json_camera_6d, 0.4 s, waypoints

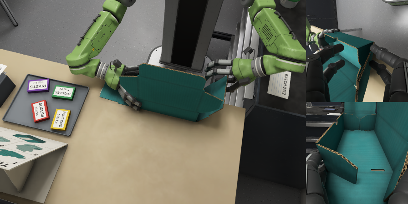R -28 -55 950, 93 34 14, -23 84 -50, 126, tips 19 -65 149, 18 86 138, -18 84 140, -18 -68 148. L 207 -79 891, -71 16 69, 66 49 56, 50, tips 19 33 147, 18 -33 147, -18 -33 147, -18 34 147. Base. Camera 841, 2 -47 -88
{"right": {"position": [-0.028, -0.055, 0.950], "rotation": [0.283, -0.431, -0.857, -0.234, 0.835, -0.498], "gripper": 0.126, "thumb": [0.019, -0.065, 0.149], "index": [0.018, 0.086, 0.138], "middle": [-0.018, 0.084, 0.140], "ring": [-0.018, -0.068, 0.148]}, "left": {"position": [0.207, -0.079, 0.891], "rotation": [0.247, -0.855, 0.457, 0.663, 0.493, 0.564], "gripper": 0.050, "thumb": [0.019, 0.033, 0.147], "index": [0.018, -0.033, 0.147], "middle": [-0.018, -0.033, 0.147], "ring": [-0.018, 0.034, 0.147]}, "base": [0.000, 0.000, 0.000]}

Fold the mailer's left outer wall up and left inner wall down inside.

{"right": {"position": [-0.027, -0.054, 0.950], "rotation": [0.285, -0.433, -0.855, -0.234, 0.834, -0.501], "gripper": 0.120, "thumb": [0.019, -0.048, 0.151], "index": [0.018, 0.066, 0.146], "middle": [-0.018, 0.053, 0.150], "ring": [-0.018, -0.031, 0.152]}, "left": {"position": [0.269, -0.025, 0.864], "rotation": [0.248, -0.854, 0.457, 0.579, 0.509, 0.637], "gripper": 0.050, "thumb": [0.019, 0.033, 0.147], "index": [0.018, -0.033, 0.147], "middle": [-0.018, -0.033, 0.147], "ring": [-0.018, 0.031, 0.146]}, "base": [0.000, 0.000, 0.000]}
